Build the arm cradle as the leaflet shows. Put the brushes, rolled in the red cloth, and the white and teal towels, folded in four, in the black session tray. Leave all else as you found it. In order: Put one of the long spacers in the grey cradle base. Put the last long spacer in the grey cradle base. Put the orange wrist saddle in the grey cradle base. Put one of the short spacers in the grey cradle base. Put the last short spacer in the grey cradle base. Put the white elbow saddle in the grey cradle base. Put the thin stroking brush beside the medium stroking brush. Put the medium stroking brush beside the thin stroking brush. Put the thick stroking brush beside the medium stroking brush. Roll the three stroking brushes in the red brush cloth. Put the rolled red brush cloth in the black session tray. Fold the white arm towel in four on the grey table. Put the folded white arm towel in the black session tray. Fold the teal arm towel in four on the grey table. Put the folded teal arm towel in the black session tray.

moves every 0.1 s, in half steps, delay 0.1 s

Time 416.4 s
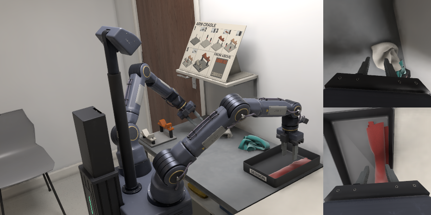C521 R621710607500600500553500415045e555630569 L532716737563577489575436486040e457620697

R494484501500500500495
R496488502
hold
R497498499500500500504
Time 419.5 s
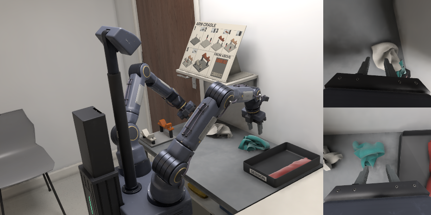C521 R596700658514595527561513422049e543621581 L532716737563577489575436487040e457620697

R499498498
hold
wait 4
R500498496
hold
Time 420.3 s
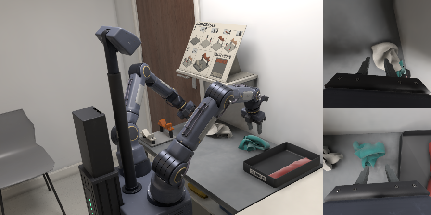C521 R596700658514595527561513422046e544621581 L532716737563577489575436487040e457620697

hold
hold
R497500504501498502500
R492500511504496503500
R485504519507494505500
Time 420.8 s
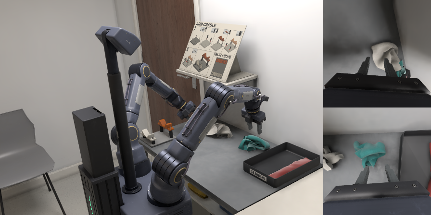C521 R595700659513595529562515423046e544621581 L532716737563577489575436487040e457620697

R481506528510492506500
R475508538511488508500
R467512545515486510500
R464514551517484511500
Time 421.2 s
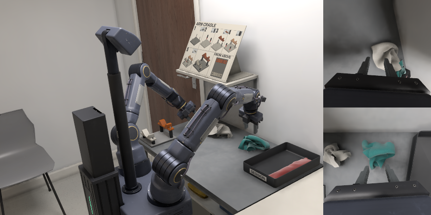C521 R590703667504593538567526430046e547625582 L532716737563577489575436487040e457620697

R465512553517484511500
R464512556517484511500
R464512556518484513500
R463508554518484513500
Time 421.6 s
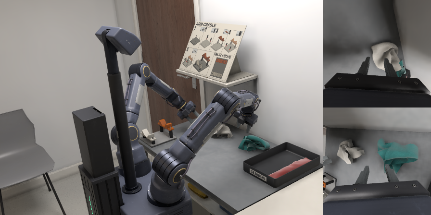C521 R582706680490587549572540443046e552632585 L532716737563577489575436487040e457620697

R463506554517486511500
R463506554517486511500
R463508554517484511500
R465508549517484511500
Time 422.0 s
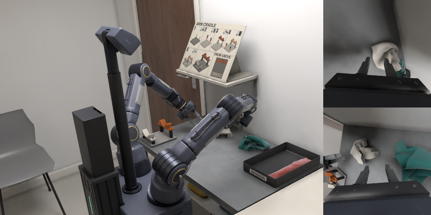C521 R574708692477579557574553457046e555641590 L532716737563577489575436487040e457620697

R461506546517486511500
R467506536514488509500
R475504529513490507500
R484502520509494504500
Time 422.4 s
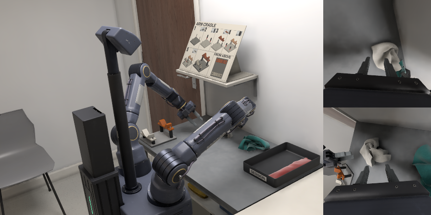C521 R567709701466570563573562471046e557649594 L532716737563577489575436487040e457620697

R490502510504496503500
R493500504503498501500
hold
hold
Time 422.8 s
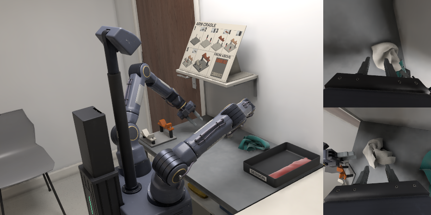C521 R566710703464568564573563474046e558651595 L532716737563577489575436487040e457620697

hold
hold
R498500501502502499500
R496502505506504499500
R495504507508506498500
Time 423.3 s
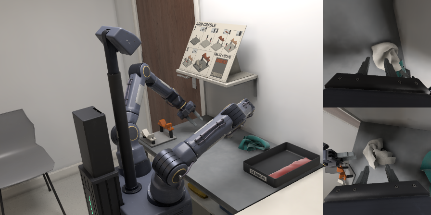C521 R566710704465567566573563474046e558651595 L532716737563577489575436487040e457620697

R494506510510508497500
R491508512512510496500
R491508514512510496500
R491508514511510494503
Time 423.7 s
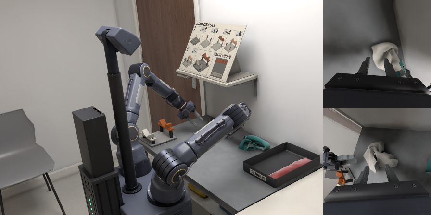C521 R564712707472562573573564474046e559651593 L532716737563577489575436487040e457620697

R489508513509508495500
R487506514506506499497
R489506513504504500500
R491506512502502499493
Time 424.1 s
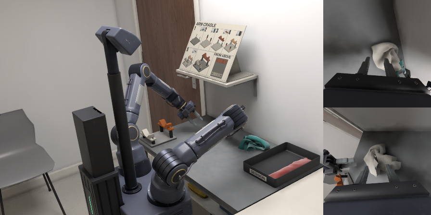C521 R562714711477559577573563473049e559651594 L532716737563577489575436487040e457620697

R491506509
R492506507
R496504505
hold
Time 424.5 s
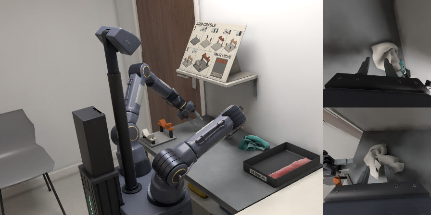C521 R560716713477559577573563473042e558653596 L532716737563577489575436487040e457620697

hold
R498498496502500499489
hold
hold
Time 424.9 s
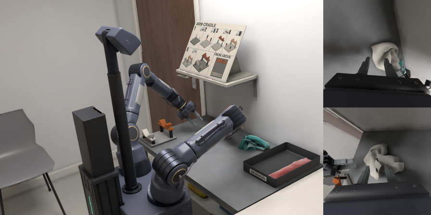C521 R560716713477559577573563473042e558653596 L532716737563577489575436487040e457620697

hold
hold
hold
R499498498500500500489
hold
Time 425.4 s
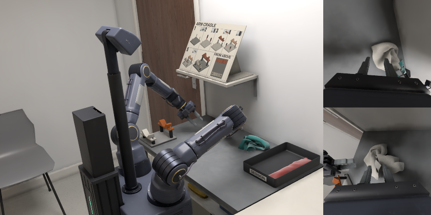C521 R560716713477559577573563473024e558653596 L532716737563577489575436487040e457620697

hold
R501498497500500500489
hold
hold
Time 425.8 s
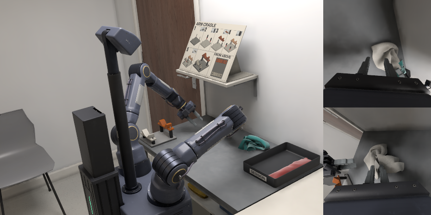C521 R561716713477559577573563473008e558653596 L532716737563577489575436487040e457620697

R499498498500500500495
hold
hold
hold
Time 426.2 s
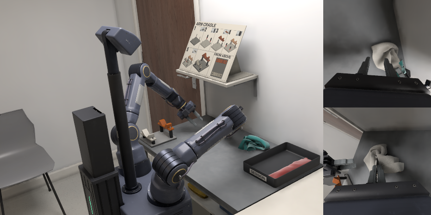C521 R561716713477559577573563473002e558653596 L532716737563577489575436487040e457620697

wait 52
R498498496
R497496495499504503500
R496494493496508505500
R493490492494510506500
R490486490495514507500
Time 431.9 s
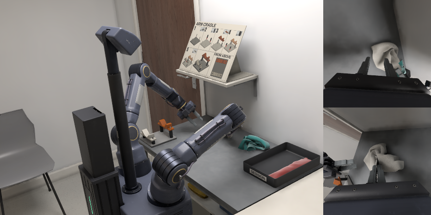C521 R560715712479561577569564468002e557649596 L532716737563577489575436487040e457620697

R491484487493518508500
R488484486491520509500
R486484487490522510500
R486486487490522510500
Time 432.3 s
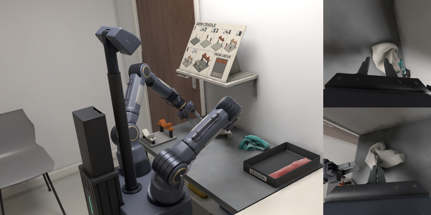C521 R557712710486564575559567454002e552640596 L532716737563577489575436487040e457620697

R487488484490520510500
R490490485491520509500
R491488484491522509500
R491490484490522510500
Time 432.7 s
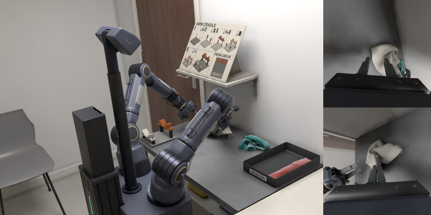C521 R555710707493569572545567440002e544631597 L532716737563577489575436487040e457620697

R490490485490520510500
R488490486490520510500
R488488486490522510500
R488490486491522509500
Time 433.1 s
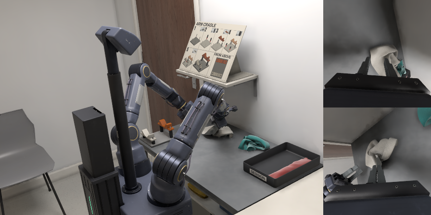C521 R553708704499574567529565429002e535624600 L532716737563577489575436487040e457620697

R487492484491520509500
R487492484490520510500
R487492484490522510500
R487492484491522509500
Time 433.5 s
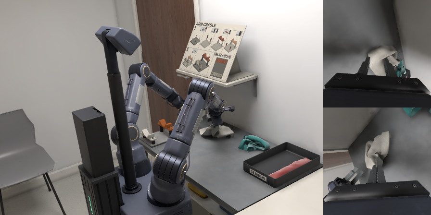C521 R550706701503579561512561421002e525619602 L532716737563577489575436487040e457620697

R487492484491520509500
R489494483490520510500
R489494483490522510500
R487492484491520509500
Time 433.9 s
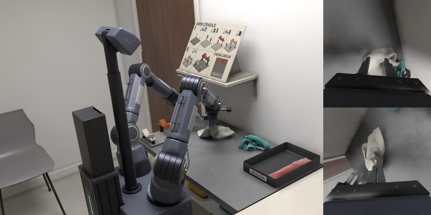C521 R547705698507584555494555417002e517616603 L532716737563577489575436487040e457620697

R487494484491518509500
R489496488492516507500
R490496490494514506500
R493498492496510505500
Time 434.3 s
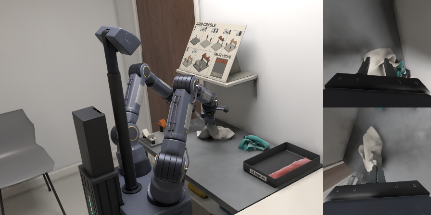C521 R545704696508587549480549415002e511615605 L532716737563577489575436487040e457620697

R497498495
R498498496
hold
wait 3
R498498496500502500500
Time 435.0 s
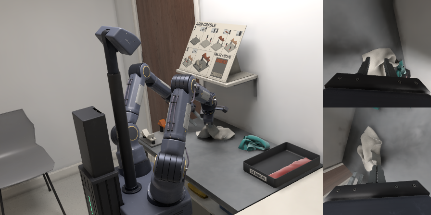C521 R544704695508587548478548415002e510615605 L532716737563577489575436487040e457620697

R497496495
R497492490501504502500
R498486483499506503500
R496478475498508501500
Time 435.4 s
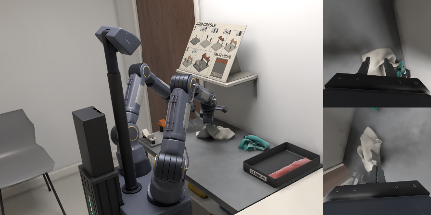C521 R544703694509588547475548416002e509613603 L532716737563577489575436487040e457620697

R492472468496512502500
R491468462497516504500
R490466460497516504500
R492464459497516504500
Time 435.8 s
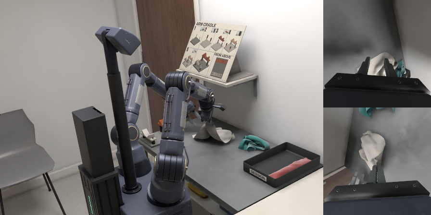C521 R542696686512589544465546418002e504608598 L532716737563577489575436487040e457620697

R496462459497516504500 L500496496498498501500
R498464458496516502500 L500492491496498500500
R501464459495516503500 L500490484492498502500
R503464460496514505500 L502488478488496504500
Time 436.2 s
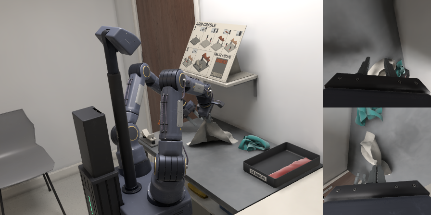C521 R542688677515590540454543422002e498604591 L532715735563577487576436490040e458619696

R509462459497514504500 L504484473484492504500
R511462458498514501500 L504480466480492504500
R512464459496514502500 L503478464478492505500
R513462461497514504500 L503478464476492506500
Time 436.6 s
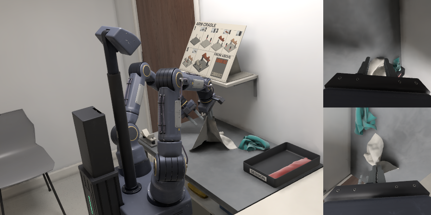C521 R544680669517591537445540427002e496601583 L533711729561576479579438504040e458617693

R514462463497512504500 L503478464476492506500
R513464461496512502500 L505476459476492506500
R516464457498514501500 L504476457478492505500
R516466457498514501500 L504480457478490505500
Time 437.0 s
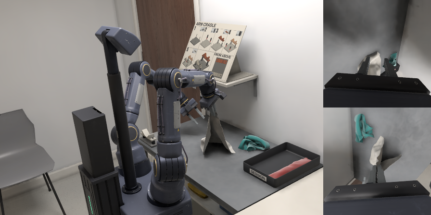C521 R548672660519592534437538432002e495599576 L534707720559575469581444520040e458615691

R515466460497512504500 L503482455478490505500
R513464461497512504500 L502484453478492505504
R511464462496512502500 L504488452478492505500
R510462460496514502500 L503490451476492506503
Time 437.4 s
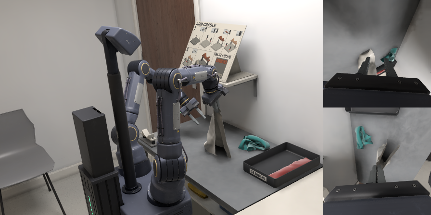C521 R551665652520593530430535437002e495597571 L535704711559571461581452535040e458614689

R514462458496514502500 L501490447476492506500
R514462458499512503500 L499490444478492505500e501492486
R512464459499512503500 L498492442478492505500
R509466461497512504500 L498494442478492505500
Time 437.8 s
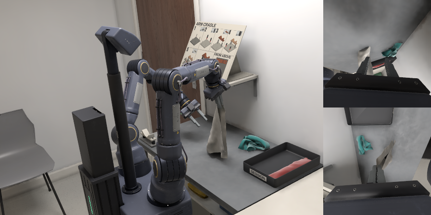C521 R554657644521594527424533444002e495597565 L535702699558566453580463547043e457612686

R505472468496510502500 L501492443478492505500
R505478472498508501500 L502492444478492505503
R505486479498506501500 L502490444478492505500
R503492489498504501500 L503488446478492505505
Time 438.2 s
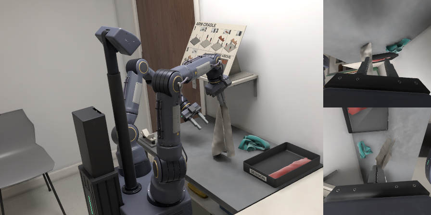C521 R555652638521595524420531449002e495596561 L536701687559560446578476558045e456611684

R500496496 L503490446478492505500
L501494447478492505500
L500492445478492505500
L498490449480492506500
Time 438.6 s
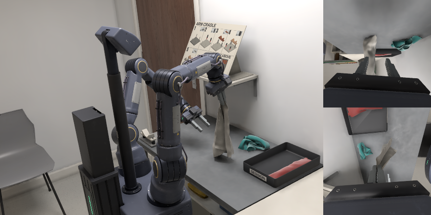C521 R555652638521595523420530449002e495596561 L536699675560552440575490566048e456610683

L498492458484494504500
L500492466486496503504
L499496478490498503500
L500498487494498501500
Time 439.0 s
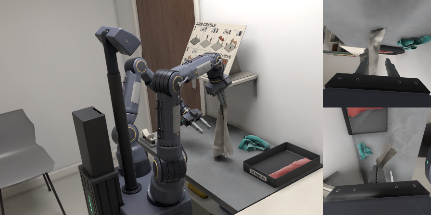C521 R555651638521595523420530449002e495596562 L536698668561548437572499569048e456609683

L498498492
L498498496500500500504
L500498500502500499504
L500498500500500500504
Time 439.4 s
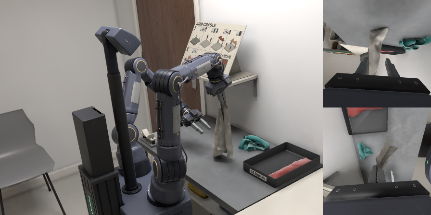C521 R555651638521595523420530449002e495596562 L536698667561547437572500570048e455609683

L497498499500500500504
hold
hold
hold
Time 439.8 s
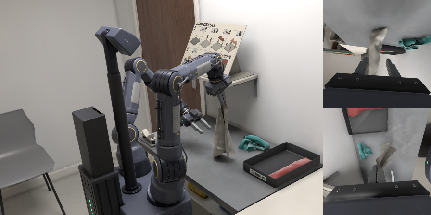C521 R555651638521595523420530449002e495596561 L536698667561547437572500570052e455609683

hold
L499500498500500500503
hold
L499498498500500500494
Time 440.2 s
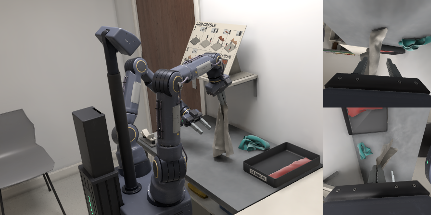C521 R555652638521595523420530449002e495596561 L536698667561547437572500570055e456609683

hold
hold
L499498498500500500504
hold
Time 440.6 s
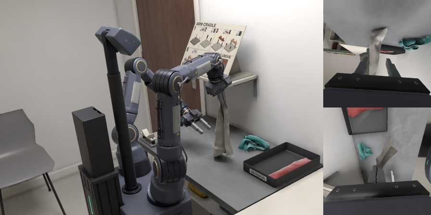C521 R555652638521595523420530449002e495596561 L536698667561547437572500570049e455609683

hold
hold
L499500498
hold
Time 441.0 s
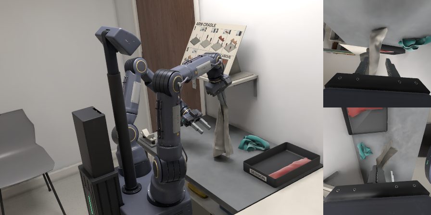C521 R555651638521595523420530449002e495596561 L536698667561547436572500569049e455609683

hold
hold
hold
hold
hold
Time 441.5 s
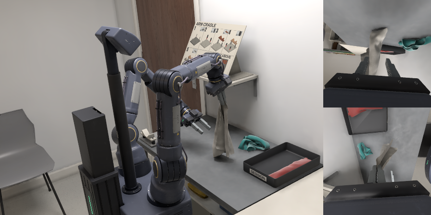C521 R555652638521595523420530449002e495596561 L536698667561547436572500570049e456609683

hold
hold
L499498498
R499498498502502499500 L498498496500498500500
R501498497 L497498495
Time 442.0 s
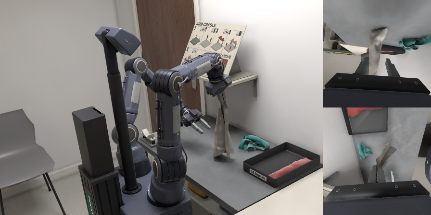C521 R555651638521595523419531449002e495596561 L536698667561547437572500570049e455609683

R504498498500504500500 L497496490501494497500
R506498499500508500500 L497494486501490497500
R506496499500510500500 L496492480498488496500
R508496498500512500500 L494490476498488496500
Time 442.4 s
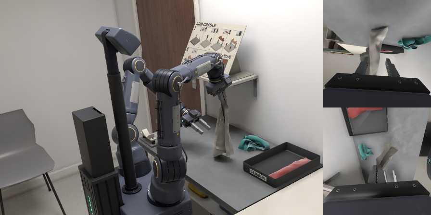C521 R557651638523595523417531453002e495596563 L536697665566546440568499574049e452608681

R509496500500514500500 L493490474499486498500
R509496500500514500500 L495490473498484496500
R509498500500514500500 L498490471498486496500
R509498500500514500500 L499490473498486496500
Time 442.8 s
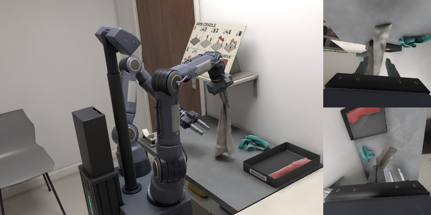C521 R559651638525595520413531461002e494597566 L535695659573543447559499581049e448605679

R509496500502514499500 L500492475498486496500
R509494500502512499500 L502494474499488498500
R509496500500512500500 L503494476499488498500
R510498497500514500500 L503492476499488498500
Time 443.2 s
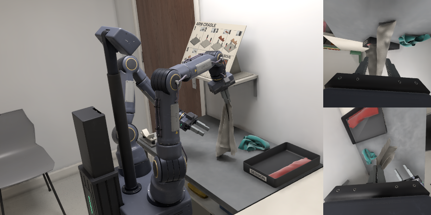C521 R561650638527595518410531471002e494597569 L535694654579541454551499586049e445604677

R510498497500514500500 L505492475499488498500
R510496497500514500500 L504494473498488496500
R511498499500514500500 L506494474498490496500
R509498500500514500500 L508492473499492498500
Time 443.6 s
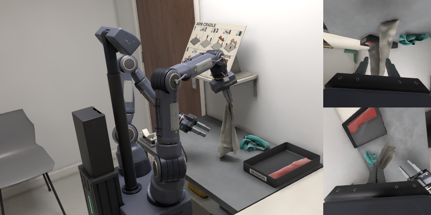C521 R564650638528595515407531480002e494598573 L536693649583539461542499591049e446603675

R508496498500512500500 L508492473499492498500
R508496498499512498500 L508492473499490498500
R506496499501510497500 L506494478499492498500
R504496500502508499500 L505496484499494498500
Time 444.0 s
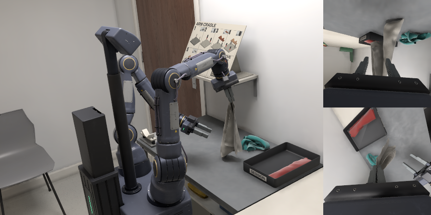C521 R566649638530595511406531489002e493598576 L539691643586538467536500593049e447602672

R504498498500506500500 L503496489
R504498498500504500500 L502498492
hold
hold
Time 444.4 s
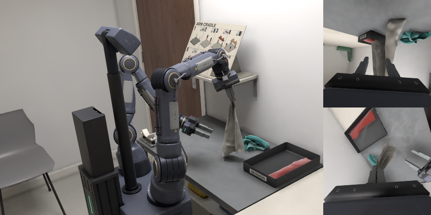C521 R567649638530595511405531493002e494599577 L539691641587538468534500594049e448602671

hold
hold
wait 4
L501500497499498498500
L503500496
